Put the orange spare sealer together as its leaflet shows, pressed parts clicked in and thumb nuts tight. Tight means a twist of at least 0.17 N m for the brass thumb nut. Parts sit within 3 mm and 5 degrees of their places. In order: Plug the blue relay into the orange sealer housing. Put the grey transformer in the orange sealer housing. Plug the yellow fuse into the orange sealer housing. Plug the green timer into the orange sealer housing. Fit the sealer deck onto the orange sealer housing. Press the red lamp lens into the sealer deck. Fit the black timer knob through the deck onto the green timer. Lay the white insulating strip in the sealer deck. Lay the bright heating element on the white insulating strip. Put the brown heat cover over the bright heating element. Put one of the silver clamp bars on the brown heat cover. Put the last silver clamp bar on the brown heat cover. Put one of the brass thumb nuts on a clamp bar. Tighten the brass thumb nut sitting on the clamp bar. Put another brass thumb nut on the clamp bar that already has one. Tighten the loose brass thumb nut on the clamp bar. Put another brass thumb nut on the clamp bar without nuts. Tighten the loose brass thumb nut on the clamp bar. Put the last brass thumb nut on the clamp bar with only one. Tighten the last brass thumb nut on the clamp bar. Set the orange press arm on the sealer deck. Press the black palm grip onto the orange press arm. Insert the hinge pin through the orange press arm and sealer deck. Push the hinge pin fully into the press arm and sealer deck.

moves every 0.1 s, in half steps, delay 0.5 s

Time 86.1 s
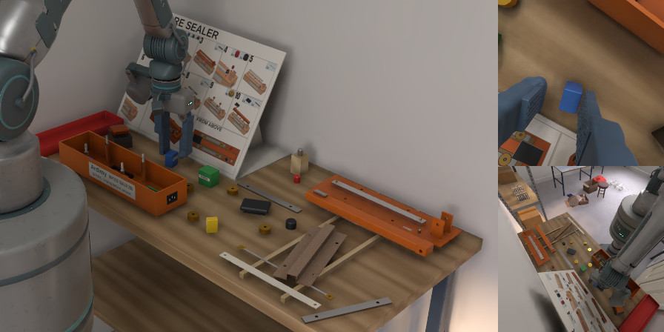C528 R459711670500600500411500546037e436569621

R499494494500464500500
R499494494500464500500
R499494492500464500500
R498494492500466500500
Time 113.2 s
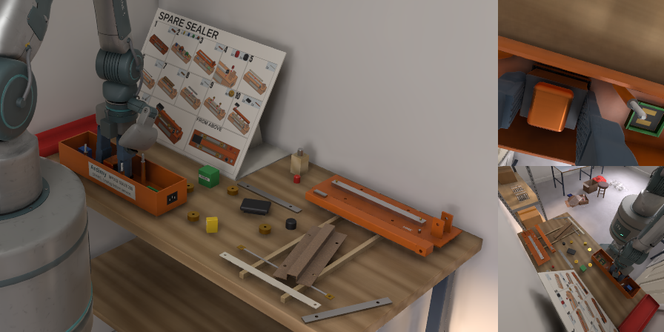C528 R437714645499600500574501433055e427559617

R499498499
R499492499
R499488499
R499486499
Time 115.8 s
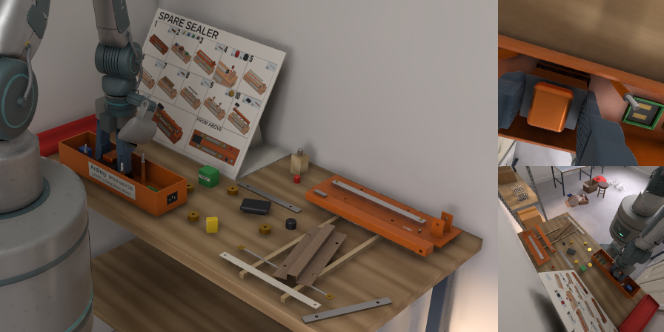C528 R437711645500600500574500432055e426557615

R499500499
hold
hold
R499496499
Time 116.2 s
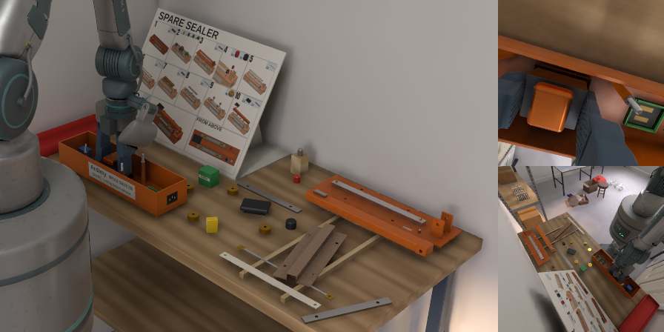C528 R437713645499600500574500432055e427558616

R499498499
R499502499
R499506499
R500510497
R500514497
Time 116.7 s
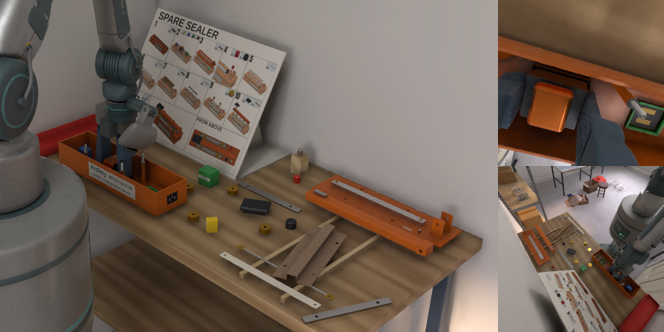C528 R437714645500600500574500432055e427559617

R500518497
R500522497
R500524497
R499526499
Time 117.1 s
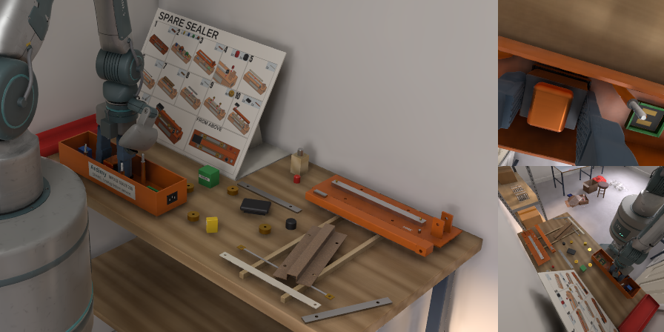C528 R437714645499600501574501432055e427559617

hold
hold
R500522497499500499500
R500518497
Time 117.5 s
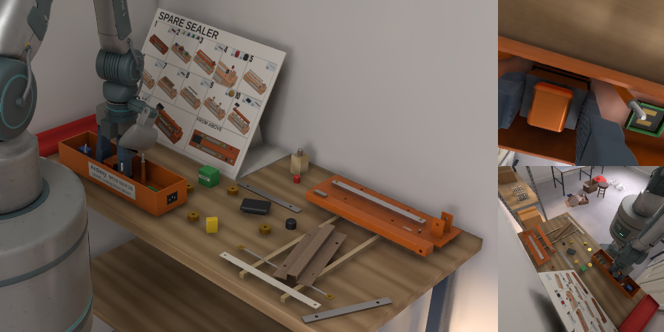C528 R437714645499600501574501432055e428559617

R500512497
R500506497
R500498497
R499492499
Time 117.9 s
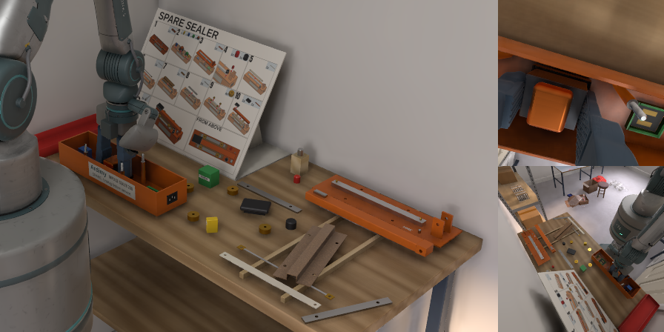C528 R437714645499600501574502432055e428560617

R499490499
R499488499
hold
hold
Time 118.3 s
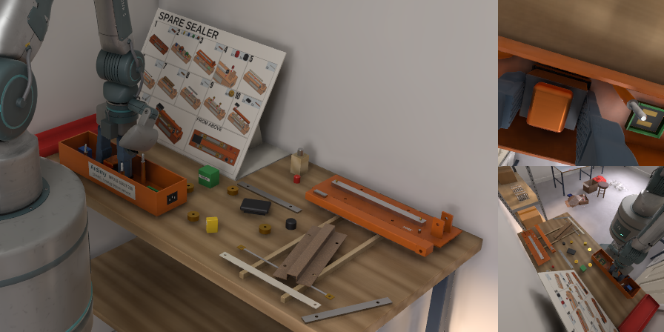C528 R437714645499600501574502433055e428559617

hold
R500496497
R500500497
hold
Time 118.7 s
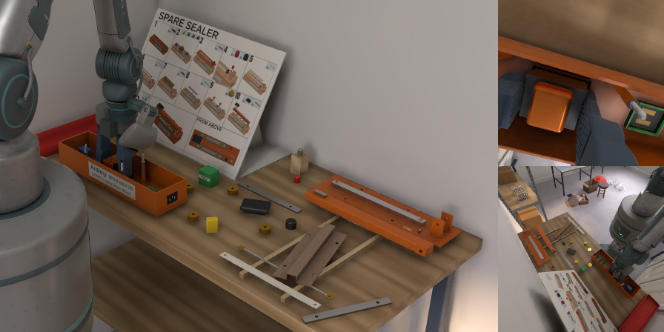C528 R437714645500600500574500433055e427559617

hold
hold
R499498499500500500515
R499498499500500500505
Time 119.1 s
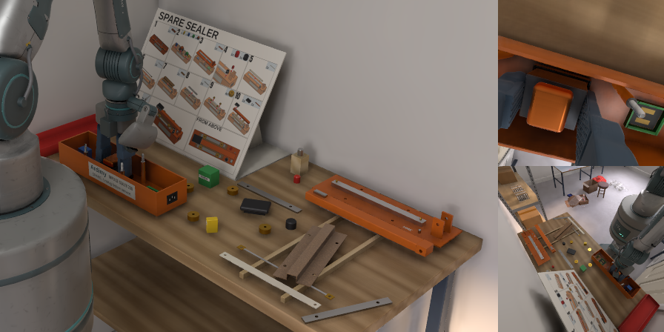C528 R437714645500600500574500433055e427559616

hold
hold
hold
hold
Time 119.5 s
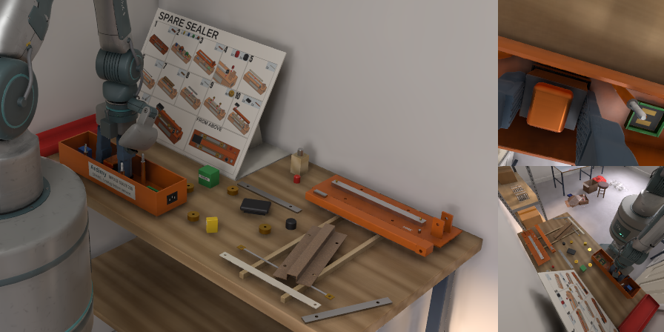C528 R437714645500600500574500432055e427559617

hold
R500498497
hold
hold
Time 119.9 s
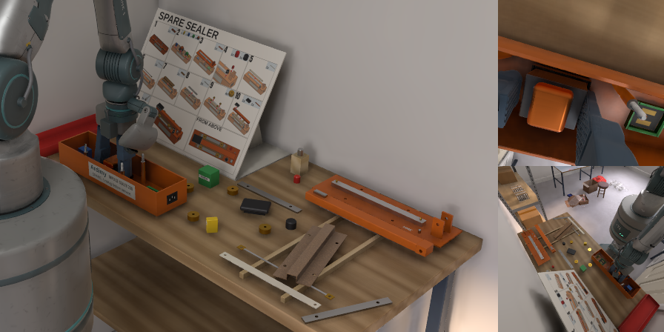C528 R437714645500600500574500433060e427559617

R500492497
R499484496
R500462494
R500444494
R500430497
R505430493500502500495
R525444477500510500500
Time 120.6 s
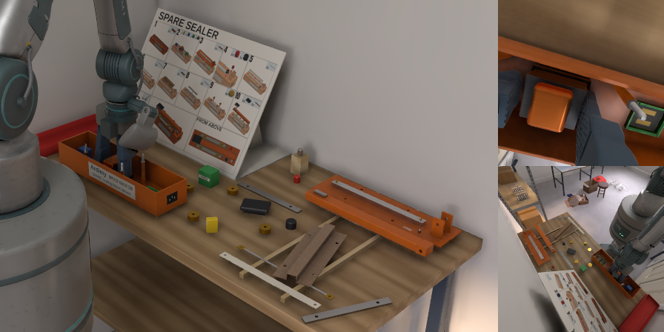C528 R437713645500600500574500433060e427558616

R549464458500518500489
R566480442500524500500
R573490437500528500493
R574492435499528499500
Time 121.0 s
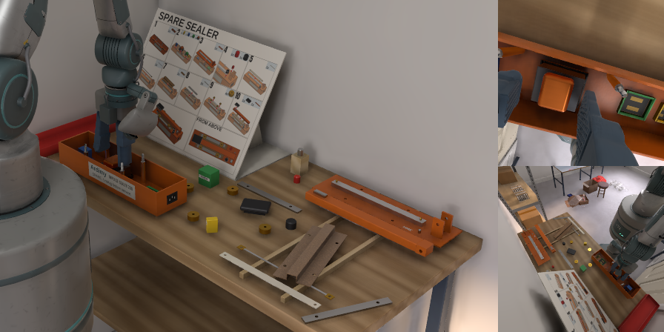C528 R437702644500600500574501432060e424549608

R574494433498528499493
R574492435498528499500
R576492435498530499495
R574498432498528499500
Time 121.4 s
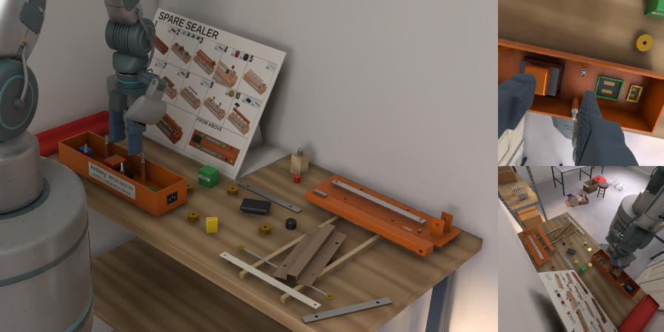C528 R446696637500600501566501425048e428545601

R571506431498526499500
R569514428499524497500
R566522429499522497495
R559534432498520499500
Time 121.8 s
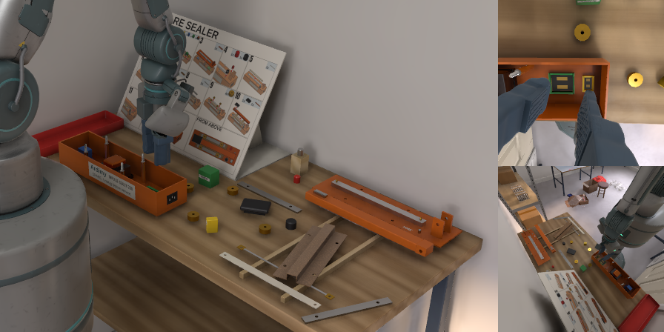C528 R463694623499600501547501412030e440543590

R551544440500516500500
R533546463501510498500
R512542484
R498526500
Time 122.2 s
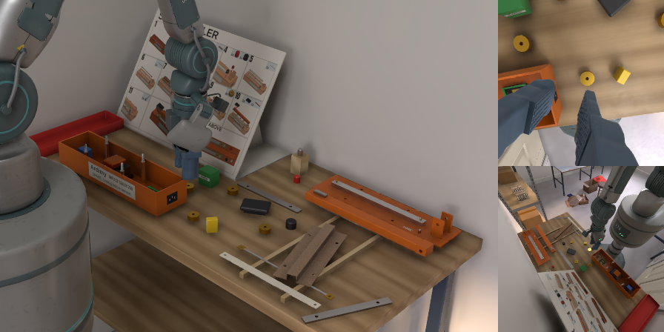C528 R478696608500600501530501405024e450545583

hold
hold
hold
hold
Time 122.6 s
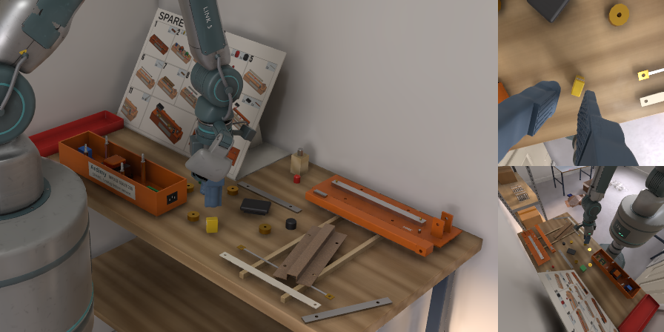C528 R487705598499600501521501402023e461552581

hold
hold
R498500502
hold
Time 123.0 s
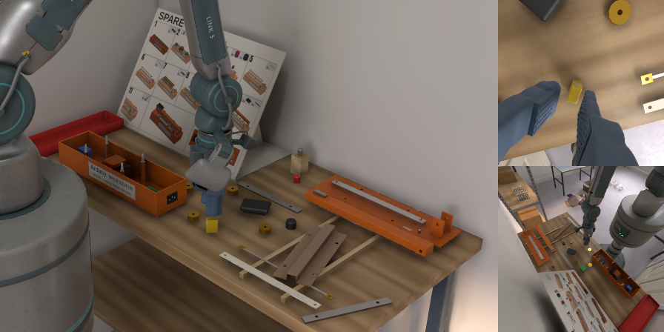C528 R487708599500600501521501402023e461553582

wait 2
R498502498500502500503
R498510498500502500497
R499518496500502500500
R498524498500502500500
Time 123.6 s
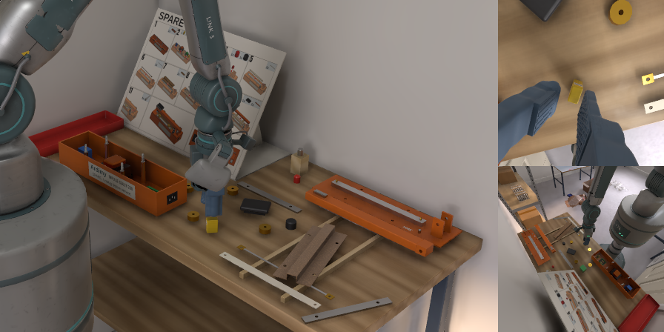C528 R487708599500600501521501402023e461553582

R498526498
R498526498
R498520498
R498514500
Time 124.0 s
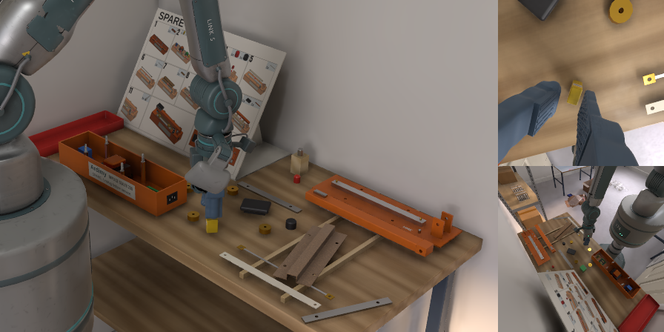C528 R487710599500600500520501402020e462554583

hold
hold
hold
R498498500500500500479
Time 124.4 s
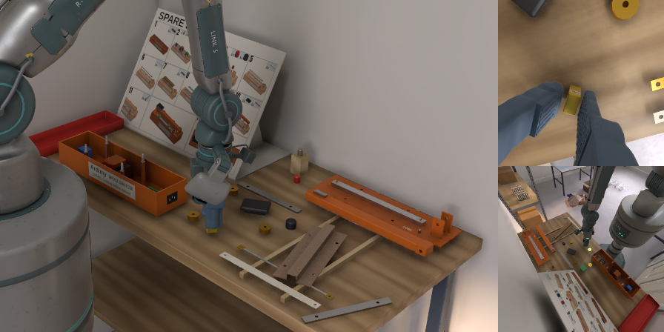C528 R487716598499600500519500402020e466559585

R498498502
hold
R498498502
hold
hold
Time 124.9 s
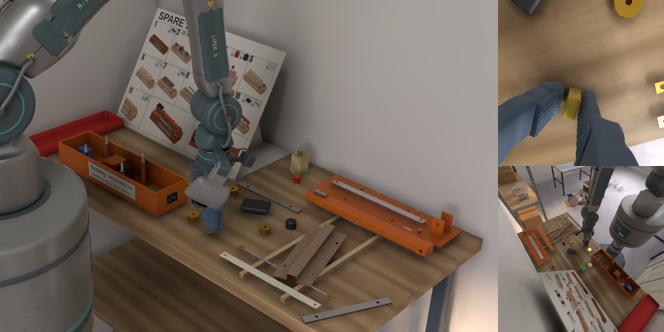C528 R487717598500600500519501402020e467560585

hold
R498480500
R498462500
R498440500
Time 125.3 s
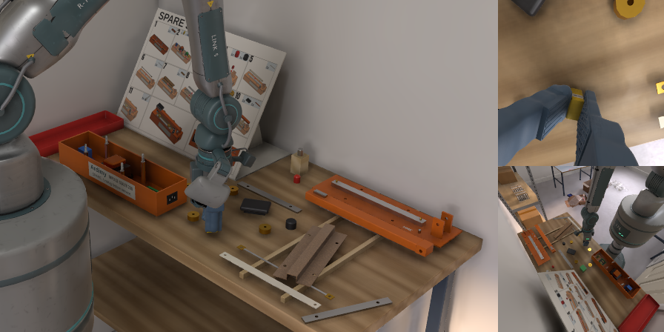C528 R487717599500600500519500402012e466560586

R493432503500498500500
R478430516500490500500
R461440533500480500500
R444460547498472500500
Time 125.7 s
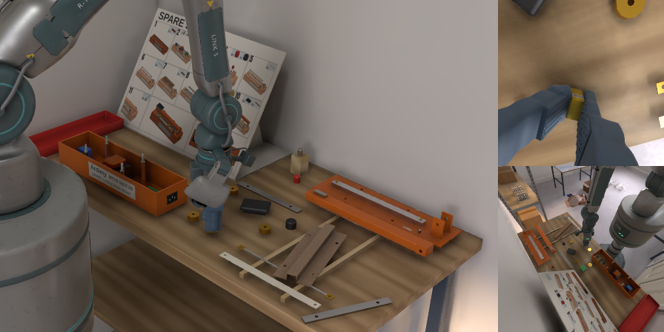C528 R487714599500600500519501402012e464557584

R437476555500466500500
R434486558499464502500
R436488556501466503500
R448490544502472501500
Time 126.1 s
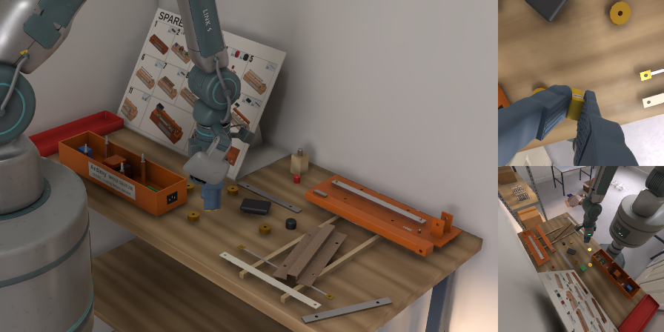C528 R484701601500600501524501403012e454547582

R463492530502480501500
R482494515502490501500
hold
R500498500
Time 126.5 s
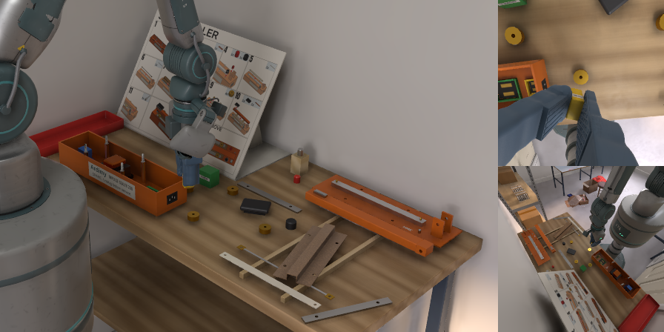C528 R472697612500600499546499411012e444544588

hold
R498498499
R497498501 B500499500
R495498504 B500497500
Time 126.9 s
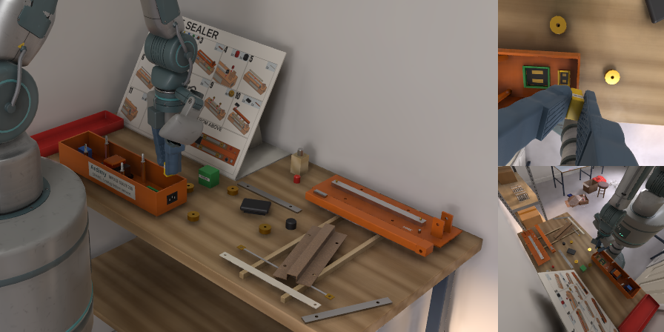C528 R465695618500600500557500418012e441543590

R493498507 B500495500
R490498508 B500492500
R488498511 B500490500
R485498514 B500489500
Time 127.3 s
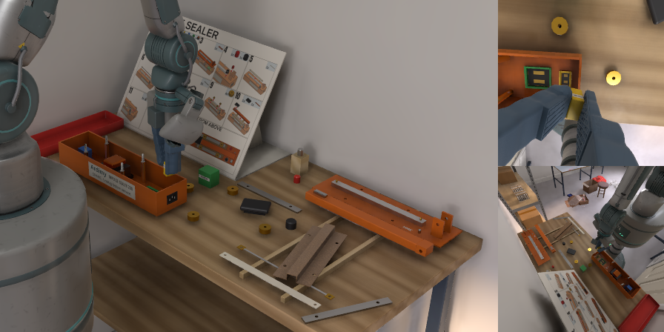C528 R465696618500600500556500417012e441543590

R483498518 B500488500
R481498521 B500486500
R480496523 B500484500
R480496523 B500484500
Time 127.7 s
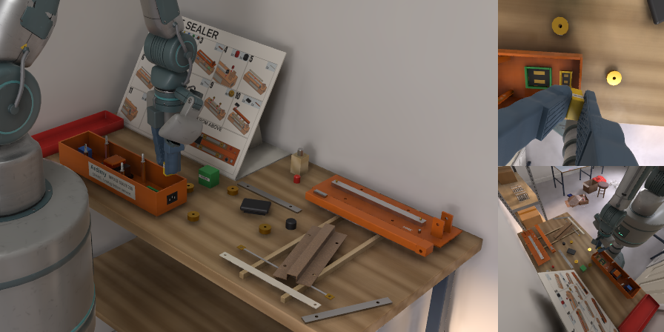C528 R465696618500600500556500417012e441544589

R478498521 B500483500
R477498523 B500483500
R480498523 B500483500
R480498523 B500484500
